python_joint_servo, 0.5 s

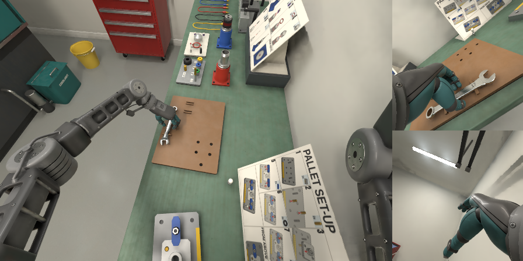R joints 86 12 -16 97 16 -72 24, 604 -151 1692, 90 23 -37, 38 -1 92, 96, tips 15 -12 123, 21 106 124, 4 106 125, -13 107 122. L joints 66 29 -77 50 115 -70 -87, 620 178 932, -1 -5 -100, 8 100 -5, 34, tips 15 -22 125, 24 -71 126, 7 -71 126, -10 -40 62. Torso joints 450. Base. Head 6 60. Camera 226 7 1597, 49 5 -87, 11 -99 0
right.servo_j([1.498, 0.212, -0.282, 1.696, 0.280, -1.259, 0.411])
right.gripper.move(0.096)
right.move_thumb(0.015, -0.012, 0.123)
right.move_index(0.021, 0.106, 0.124)
right.move_middle(0.004, 0.106, 0.125)
right.move_ring(-0.013, 0.107, 0.122)
left.servo_j([1.153, 0.509, -1.348, 0.869, 2.000, -1.229, -1.510])
left.gripper.move(0.034)
left.move_thumb(0.015, -0.022, 0.125)
left.move_index(0.024, -0.071, 0.126)
left.move_middle(0.007, -0.071, 0.126)
left.move_ring(-0.010, -0.040, 0.062)
torso.move(0.450)
base.move(0.000, 0.000, 0.000)
head.move(0.110, 1.050)

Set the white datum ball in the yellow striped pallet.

left.servo_j([1.182, 0.543, -1.352, 0.937, 2.001, -1.238, -1.459])
left.gripper.move(0.032)
left.move_thumb(0.016, -0.023, 0.125)
left.move_index(0.024, -0.070, 0.126)
left.move_middle(0.007, -0.071, 0.125)
left.move_ring(-0.010, -0.040, 0.066)
